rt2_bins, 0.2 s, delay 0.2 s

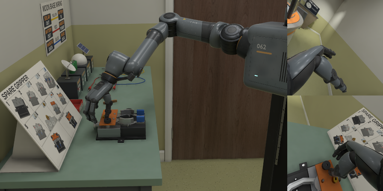R 606 -427 905, 0 0 -100, 100 -1 0, 39, tips 17 18 123, 26 74 124, 6 74 124, -13 40 67. L 446 285 1120, 71 -68 -21, -69 -73 3, 96, tips 17 13 122, 29 -106 123, 6 -107 125, -18 -107 121. Camera 1203 530 1396, -61 -72 -34, -76 65 -2

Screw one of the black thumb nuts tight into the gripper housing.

0 125 133 131 128 130 165 157 128 127 128 128 128 128 128 128 128 128 128 128 128 128 128 128 128 128 0 128 128 128 128 128 128 128 128 128 128 128 128
